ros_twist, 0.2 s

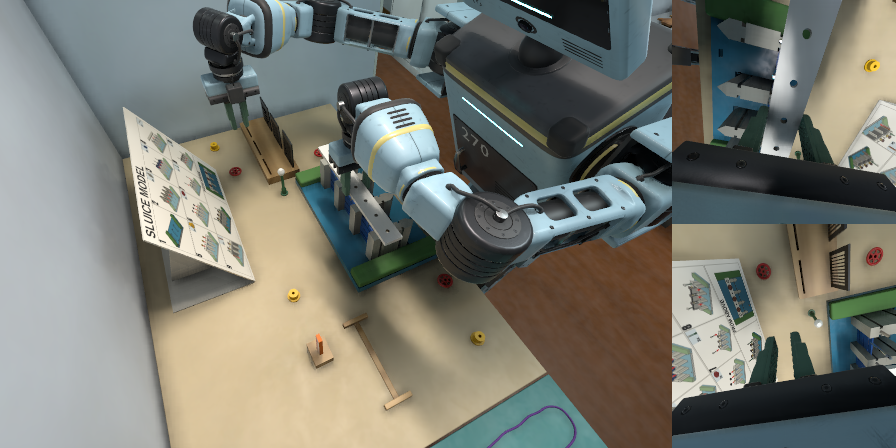R 579 -353 238, 1 0 -100, -100 1 -1, 18. L 407 -78 200, 0 2 -100, 100 -1 0, 39. Base. Camera 690 380 757, -28 -54 -79, -90 44 1

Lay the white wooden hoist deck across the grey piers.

right_twist: {linear: {x: 0.000, y: 0.000, z: 0.000}, angular: {x: 0.00, y: 0.00, z: 0.00}}
right_gripper: {position: 0.018}
left_twist: {linear: {x: -0.057, y: -0.159, z: -0.025}, angular: {x: -0.03, y: -0.01, z: 0.00}}
left_gripper: {position: 0.030}
cmd_vel: {linear: {x: 0.000, y: 0.000}, angular: {z: 0.00}}
